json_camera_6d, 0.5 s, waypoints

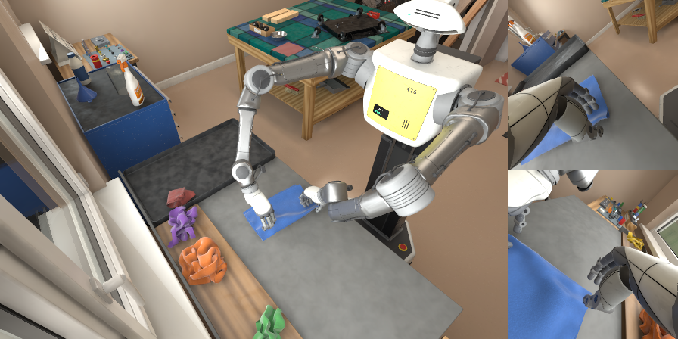R 45 200 1170, 7 69 72, 56 57 -61, 31, tips 15 27 134, 25 74 136, 6 74 135, -11 75 132. L 256 157 1270, 7 70 71, 59 55 -59, 32, tips 15 -26 134, 25 -75 135, 7 -75 135, -12 -75 131. Base. Camera 1061, -7 -69 -72
{"right": {"position": [0.045, 0.200, 1.170], "rotation": [0.826, -0.444, 0.347, 0.559, 0.566, -0.606], "gripper": 0.031, "thumb": [0.015, 0.027, 0.134], "index": [0.025, 0.074, 0.136], "middle": [0.006, 0.074, 0.135], "ring": [-0.011, 0.075, 0.132]}, "left": {"position": [0.256, 0.157, 1.270], "rotation": [0.804, -0.463, 0.374, 0.591, 0.549, -0.591], "gripper": 0.032, "thumb": [0.015, -0.026, 0.134], "index": [0.025, -0.075, 0.135], "middle": [0.007, -0.075, 0.135], "ring": [-0.012, -0.075, 0.131]}, "base": [0.000, 0.000, 0.000]}

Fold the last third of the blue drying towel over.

{"right": {"position": [-0.037, 0.110, 1.237], "rotation": [0.826, -0.444, 0.346, 0.558, 0.566, -0.607], "gripper": 0.035, "thumb": [0.015, 0.025, 0.134], "index": [0.025, 0.076, 0.136], "middle": [0.006, 0.076, 0.135], "ring": [-0.011, 0.076, 0.132]}, "left": {"position": [0.256, 0.137, 1.242], "rotation": [0.804, -0.463, 0.373, 0.591, 0.549, -0.592], "gripper": 0.032, "thumb": [0.014, -0.026, 0.134], "index": [0.025, -0.075, 0.135], "middle": [0.006, -0.074, 0.135], "ring": [-0.012, -0.075, 0.131]}, "base": [0.000, 0.000, 0.000]}
